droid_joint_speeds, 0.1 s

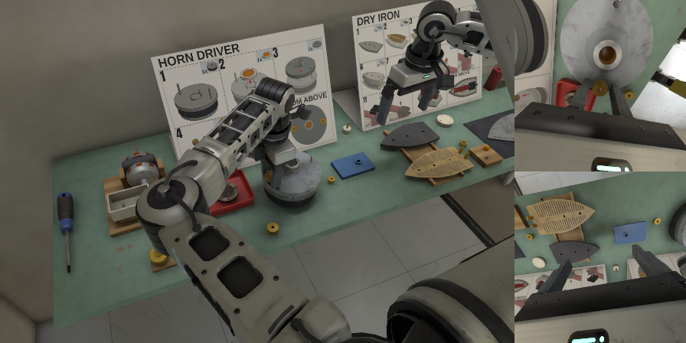R joints 91 48 -86 90 -89 95 -138, 490 -256 157, 0 0 -100, 0 100 0, 110. L joints 81 19 -84 77 81 -90 148, 507 70 80, 0 0 -100, -100 -1 0, 36. Torso joints 379. Base. Camera 37 322 677, 61 -28 -74, -43 -90 -1

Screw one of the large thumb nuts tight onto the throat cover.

[0.00, 0.00, 0.00, 0.01, 0.00, 0.00, 0.01, 0.00, 0.03, 0.07, -0.05, 0.07, 0.05, 0.09, -1.36, 0.89, 0.002, 0.000, 0.000, 0.00]
